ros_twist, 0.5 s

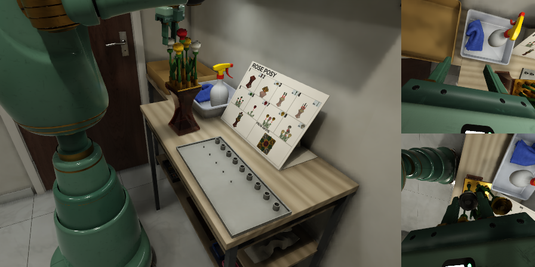R 415 8 1178, -5 10 -99, 91 42 0, 37. L 566 262 1162, 38 -4 -93, -12 -99 0, 70. Base. Camera -7 -906 1393, 45 72 -53, 85 -52 1

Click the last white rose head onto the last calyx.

right_twist: {linear: {x: -0.001, y: 0.000, z: -0.024}, angular: {x: 0.00, y: 0.00, z: 0.00}}
right_gripper: {position: 0.027}
left_twist: {linear: {x: 0.000, y: 0.000, z: 0.000}, angular: {x: 0.00, y: 0.00, z: 0.00}}
left_gripper: {position: 0.070}
cmd_vel: {linear: {x: 0.000, y: 0.000}, angular: {z: 0.000}}
